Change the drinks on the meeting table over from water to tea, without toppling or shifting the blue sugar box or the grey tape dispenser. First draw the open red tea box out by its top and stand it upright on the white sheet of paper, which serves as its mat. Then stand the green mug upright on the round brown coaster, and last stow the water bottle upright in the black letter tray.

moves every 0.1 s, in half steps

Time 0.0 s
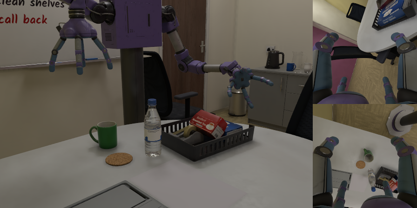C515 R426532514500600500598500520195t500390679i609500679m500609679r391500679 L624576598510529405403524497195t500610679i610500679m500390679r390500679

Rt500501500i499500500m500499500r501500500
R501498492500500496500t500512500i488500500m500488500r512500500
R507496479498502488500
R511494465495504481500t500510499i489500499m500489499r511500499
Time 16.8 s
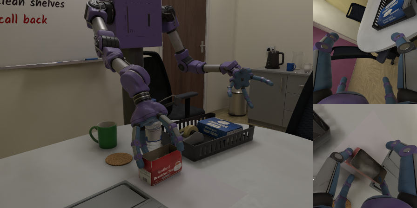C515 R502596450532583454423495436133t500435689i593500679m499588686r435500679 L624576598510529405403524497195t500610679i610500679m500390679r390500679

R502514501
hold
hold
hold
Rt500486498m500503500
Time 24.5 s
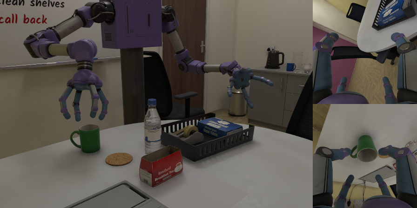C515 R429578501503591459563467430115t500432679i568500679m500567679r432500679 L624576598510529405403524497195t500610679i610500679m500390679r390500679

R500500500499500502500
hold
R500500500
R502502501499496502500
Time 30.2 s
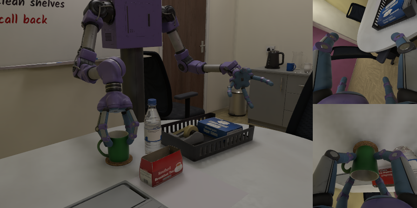C515 R463595477508592461588475460077t500451679i550500679m500548679r452499679 L624576598510529405403524497195t500610679i610500679m500390679r390500679

R499480502t500495500i505500500m500505500r495500500
R499464502t500483500i516500500m500517500r483501500
R498446504t500482500i517500500m500519500r480501500
R500434504t500487500r486501500
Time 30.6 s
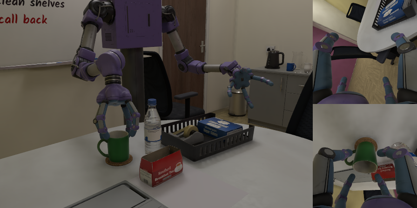C515 R463587478508592461588475461110t500435679i565500679m501564679r435500679 L624576598510529405403524497195t500610679i610500679m500390679r390500679

R500430504i506500500m500507500r494500500
R498436504
R499460502
hold
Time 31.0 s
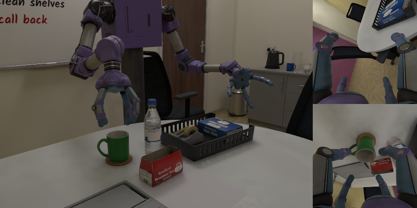C515 R463576479508592461588475461116t500432679i568500679m501568679r433500679 L624576598510529405403524497195t500610679i610500679m500390679r390500679

R500498500
hold
hold
Rt500498501i504500500m499502501r495500501
Rt500487502i524500501m499512502r482500501
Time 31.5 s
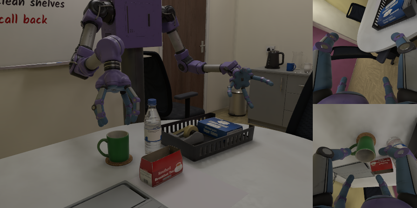C515 R463576479508592461588475461117t500432679i568500679m500568679r432500679 L624576598510529405403524497195t500610679i610500679m500390679r390500679

Rt500476503i548500496m500527502r450500495
Rt500468500i561500486m500530500r437500485
Rt500472498i546500484m500529498r448500483
Ri528500485m500519497
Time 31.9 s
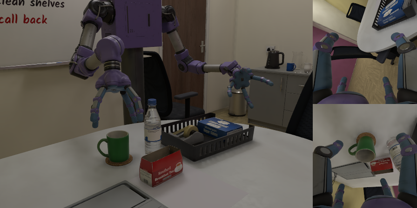C515 R463576479508592461588475461173t500403681i622500673m500596681r378500673 L624576598510529405403524497195t500610679i610500679m500390679r390500679

Rt500491498i514500490m500510498r487500491
Ri510500492r491500493
Ri507500494
Ri505500496
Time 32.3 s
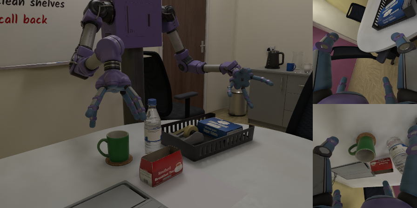C515 R463576479508592461588475461195t500390679i642500660m500609679r357500660 L624576598510529405403524497195t500610679i610500679m500390679r390500679

R506486501498496499500t500514500m500488500
R520460504493488501500t500513500
R532434507486478503500t500511500m500489500
R541418511483472504500t500506500m500490500
